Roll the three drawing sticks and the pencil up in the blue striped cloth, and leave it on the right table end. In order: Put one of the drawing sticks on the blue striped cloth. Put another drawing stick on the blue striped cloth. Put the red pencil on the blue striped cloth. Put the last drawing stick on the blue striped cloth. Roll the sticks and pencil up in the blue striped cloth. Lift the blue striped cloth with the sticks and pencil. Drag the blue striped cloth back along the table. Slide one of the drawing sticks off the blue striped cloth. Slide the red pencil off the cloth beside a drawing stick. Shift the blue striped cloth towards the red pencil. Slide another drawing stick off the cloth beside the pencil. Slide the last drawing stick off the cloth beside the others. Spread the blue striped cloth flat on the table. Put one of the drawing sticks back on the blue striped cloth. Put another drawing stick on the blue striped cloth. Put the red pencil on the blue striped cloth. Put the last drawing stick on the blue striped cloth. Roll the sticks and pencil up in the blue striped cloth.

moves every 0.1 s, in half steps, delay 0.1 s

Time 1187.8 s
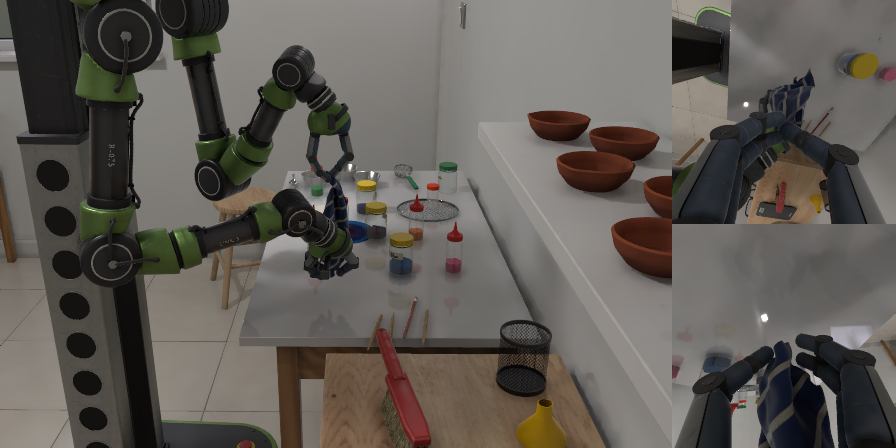C522 R494662596500582557400496505022t500481644i512520645m488519646e398620532 L495610606500600490599501515000t500504641i512493645m488494645e432620640

R498498501t500502500i500498500m500498500
Rt500499502i500499501m500499501
Rt500502501i500497501m500497501
Rt500502500i500499500m500498500
Rt500511496i500492497m500491497
Rt500503499i500498499m500497499
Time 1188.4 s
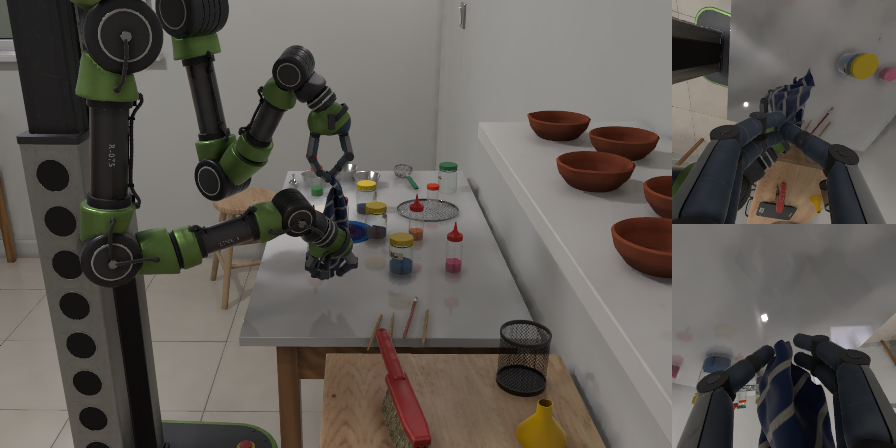C522 R494662596500582557400496505019t500482645i512518646m488517646e398620532 L495610606500600490599501515000t500504641i512493645m488494645e432620640

Rt500506498i500495499m500495499
Rt500500502i500499502m500499502
hold
Rt500500502i500498501m500498501
Rt500503501i500496500m500495500
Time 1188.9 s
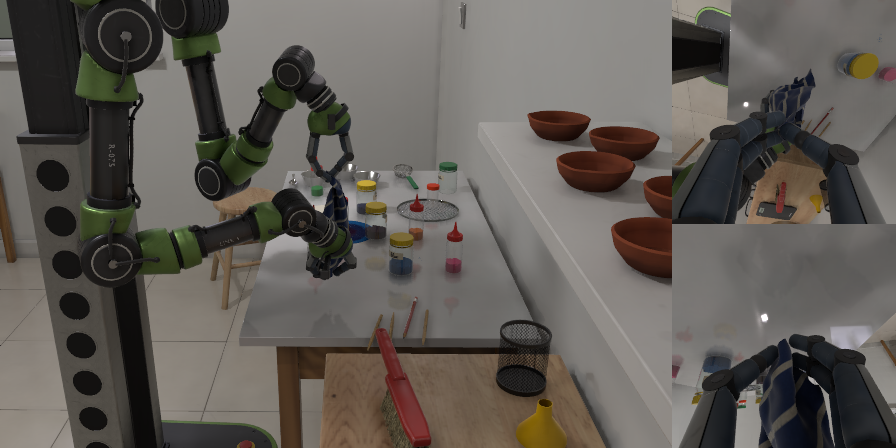C522 R494662596500582557400496505010t500487645i512514646m488513646e398620532 L495610606500600490599501515000t500504641i512493645m488494645e432620640

Rt500504500i500495500m500495500
Rt500505500i500496500m500495500
Rt500505500i500496500m500495500
Rt500504500i500495500m500495500
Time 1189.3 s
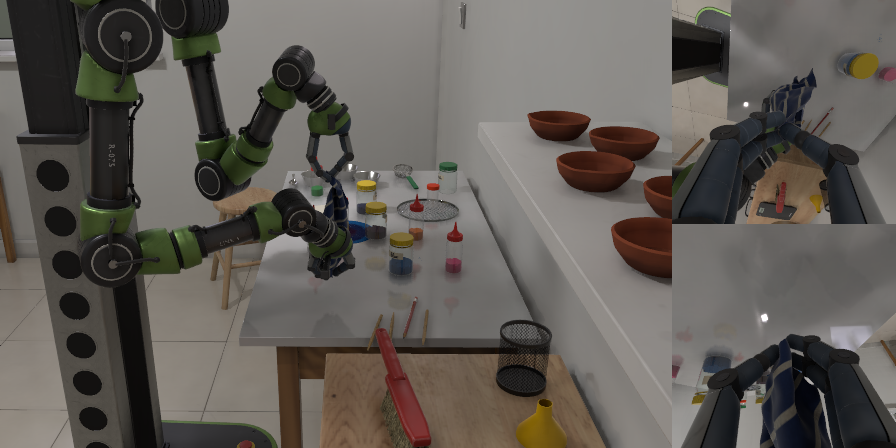C522 R494662596500582557400496505002t500490645i512510646m488508647e398620532 L495610606500600490599501515000t500504641i512493645m488494645e432620640

Rt500505500m500495500
Rt500505500i500495500m500494499
Rt500506499i500495500m500494499
Rt500502499i500495500m500496499
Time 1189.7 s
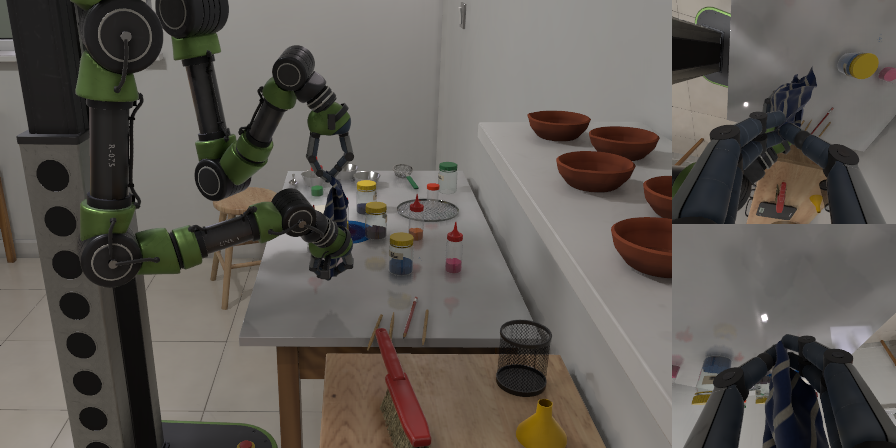C522 R494662596500582557400496505000t500493647i512506647m488506648e398620532 L495610606500600490599501515000t500504641i512493645m488494645e432620640

Rt500511495i500493497m500489496
Rt500520489i500487493m500483491
Rt500527484i500482489m500478488
Rm500478488
hold
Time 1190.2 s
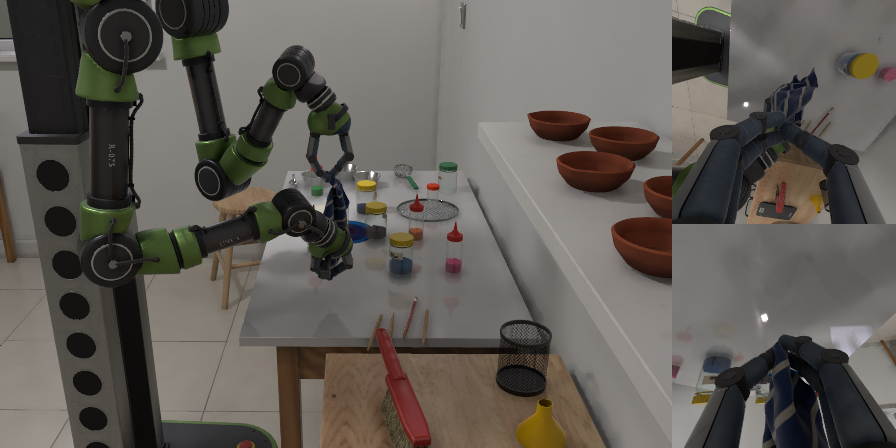C522 R494662596500582557400496505000t500494646i512502646m488505648e398620532 L495610606500600490599501515000t500504641i512493645m488494645e432620640

Ri500484491
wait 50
Rt500523486i500485492m500479489
R499498498t500515492i500491495m500487493
R500498497500502500500t500498498i500505500m500502498
R499498496t500497500i500505501
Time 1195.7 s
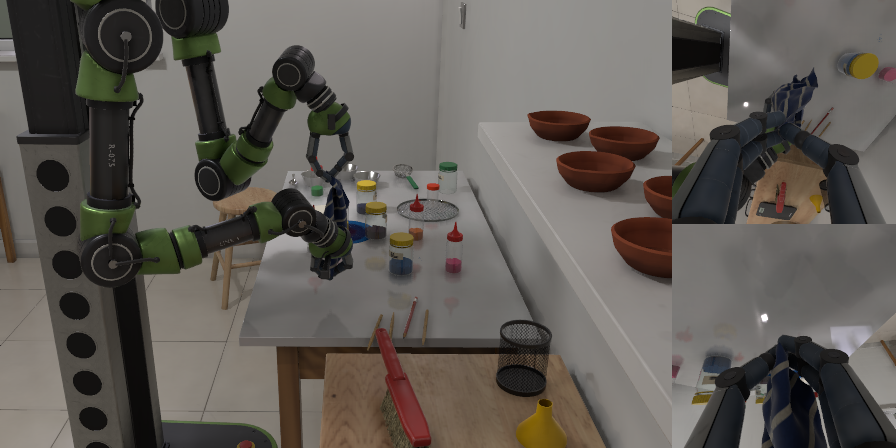C522 R494661596500582557400496504000t500495646i512502646m488505648e398620532 L495610606500600490599501515000t500504641i512493645m488494645e432620640

R499498496t500487500i500514501m500511499
R501496494t500492501i500508501m500506500
R501492489t500488500i500512500m500512500
R500488484t500497500i500504500m500504500
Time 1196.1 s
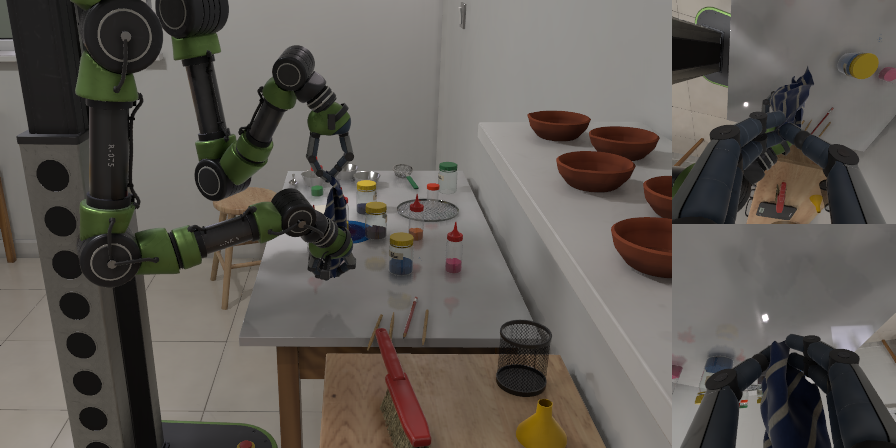C522 R495661595500582557400496505009t500486646i512512647m488512646e397620532 L495610606500600490599501515000t500504641i512493645m488494645e432620640

R497488484t500491500i500509500m500510500
R497490487t500494500m500507500
hold
hold
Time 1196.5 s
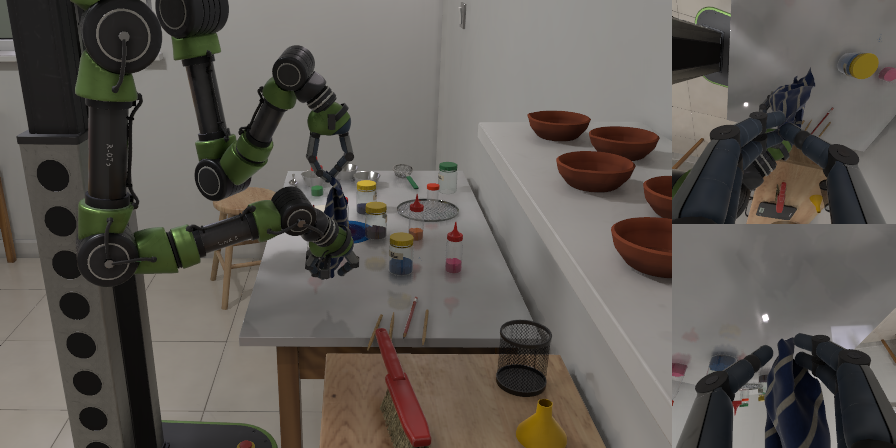C522 R495659593500582558400496505026t500478646i512521647m488521647e396620532 L495610606500600490599501515000t500504641i512493645m488494645e432620640

hold
hold
hold
hold
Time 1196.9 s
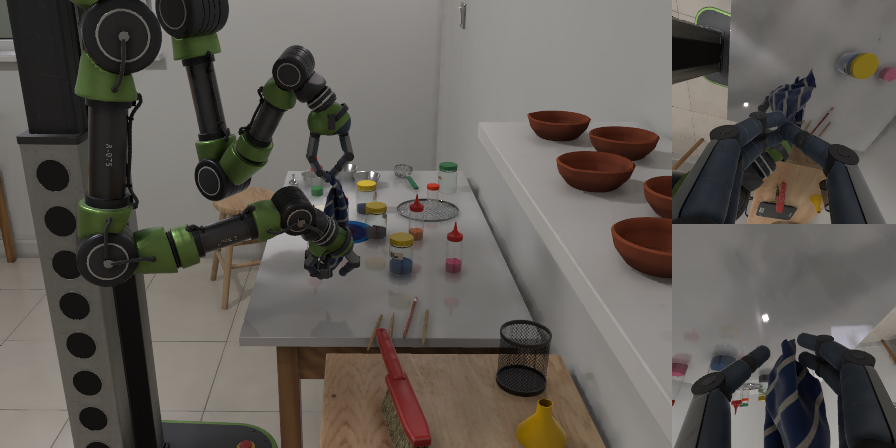C522 R495659592500582557400496505030t500476646i512523647m488523646e396620532 L495610606500600490599501515000t500504641i512493645m488494645e432620640

hold
hold
hold
hold
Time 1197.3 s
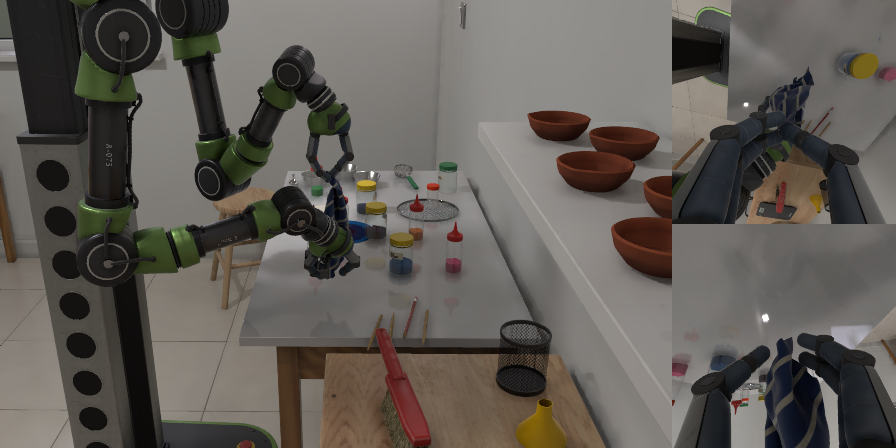C522 R495659592500582557400496505030t500476646i512523647m488523646e396620532 L495610606500600490599501515000t500504641i512493645m488494645e432620640

hold
hold
hold
hold
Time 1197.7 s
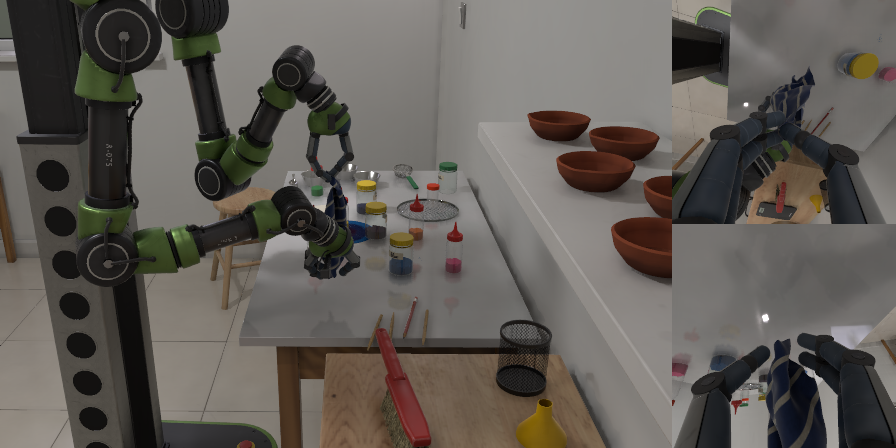C522 R495659592500582557400496505030t500476646i512523647m488523646e396620532 L495610606500600490599501515000t500504641i512493645m488494645e432620640

hold
hold
hold
hold
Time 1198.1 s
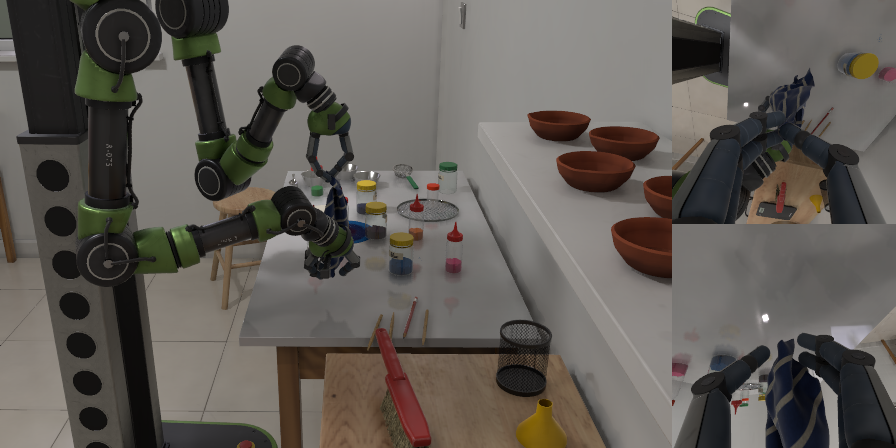C522 R495659592500582557400496505030t500476646i512523647m488523646e396620532 L495610606500600490599501515000t500504641i512493645m488494645e432620640

hold
hold
hold
hold
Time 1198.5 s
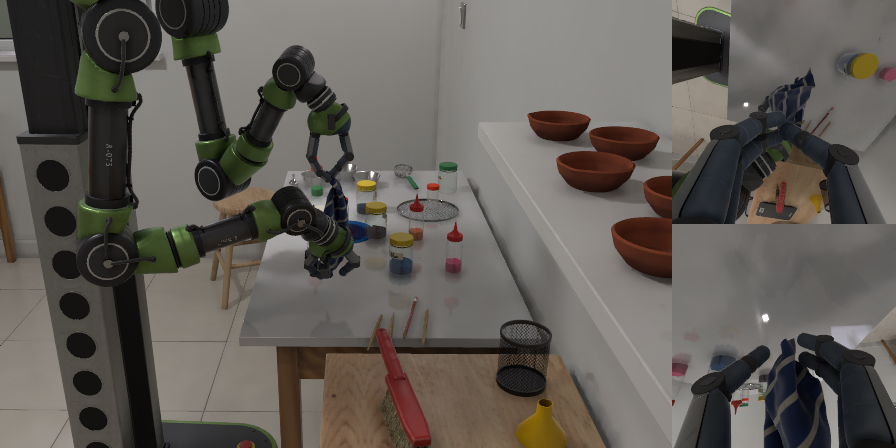C522 R495659592500582557400496505030t500476646i512523647m488523646e396620532 L495610606500600490599501515000t500504641i512493645m488494645e432620640

R498496501
R499494506498500501500t500499500i500501500
R501494507
R500494510
R500494510
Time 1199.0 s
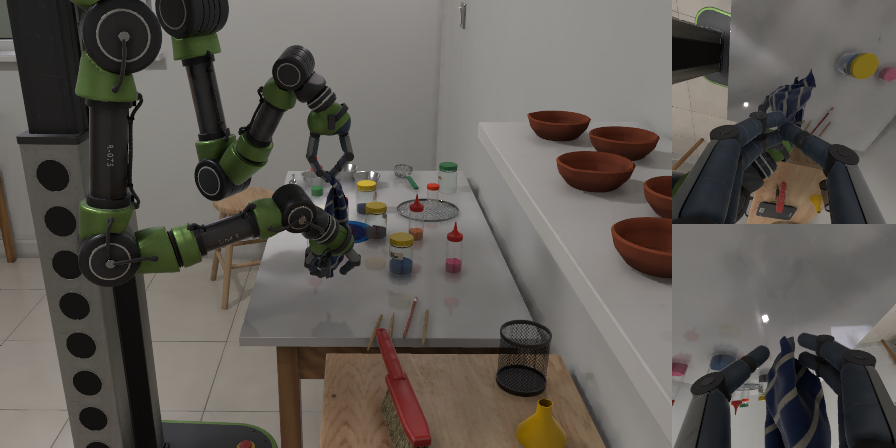C522 R495659593500582557400496505031t500475646i512524647m488523646e397620532 L495610606500600490599501515000t500504641i512493645m488494645e432620640

R500492510
hold
hold
hold
